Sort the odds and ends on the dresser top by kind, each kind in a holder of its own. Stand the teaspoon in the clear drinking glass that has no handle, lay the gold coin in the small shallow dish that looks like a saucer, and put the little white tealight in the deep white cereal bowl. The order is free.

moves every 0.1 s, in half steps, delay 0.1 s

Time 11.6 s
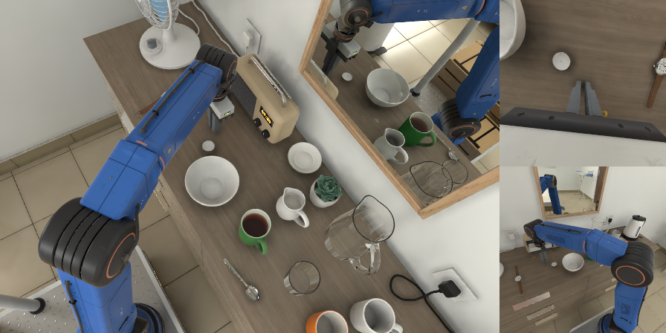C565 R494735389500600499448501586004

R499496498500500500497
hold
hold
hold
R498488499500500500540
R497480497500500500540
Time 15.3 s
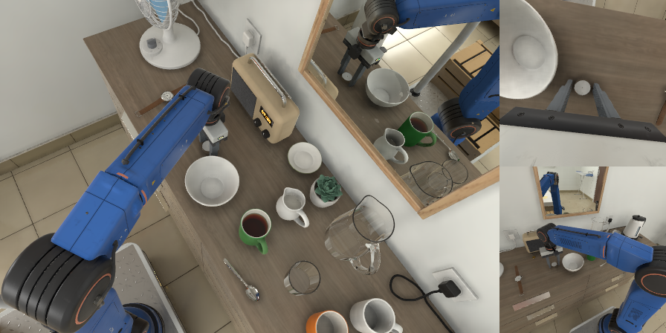C565 R490736370500600500448500585049

R498498499500500500497
R498498499
R498496499500500500497
hold
R500496500500500500497
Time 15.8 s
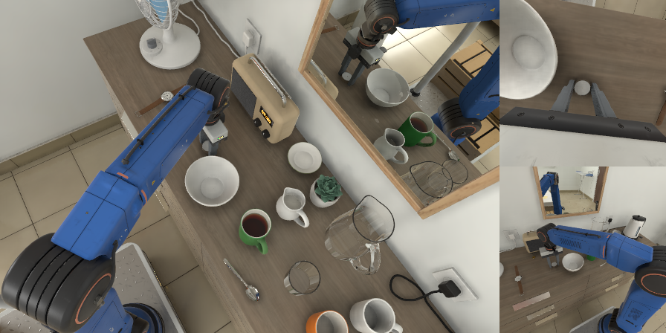C565 R490736370500600500448500585043

hold
R498498499500500500497
R498496499
R498496499500500500497
hold
hold
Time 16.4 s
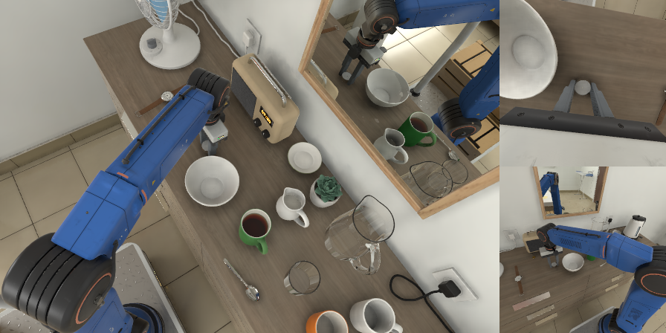C565 R490736371500600500448500585037

hold
R499486498
R499474498
R499456498
R499446496
R501432489
R503426480
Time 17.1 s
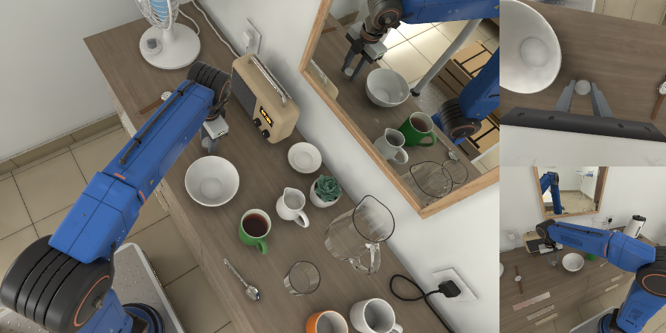C565 R490729370500600500448500585037

R503426468
R503436453
R505458438
R506480429
R506492421
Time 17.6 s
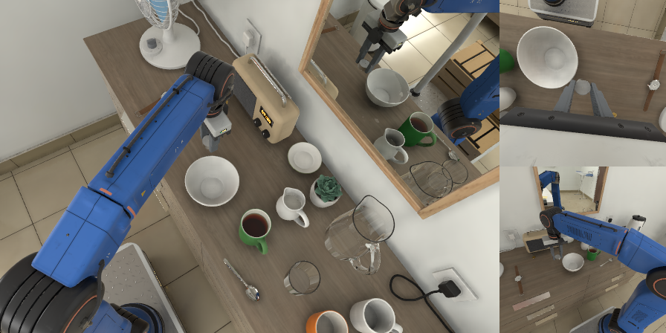C565 R491714361500600500448500585037

R507496419
R507502425
R506512436499500498500
R503526453
R500532466
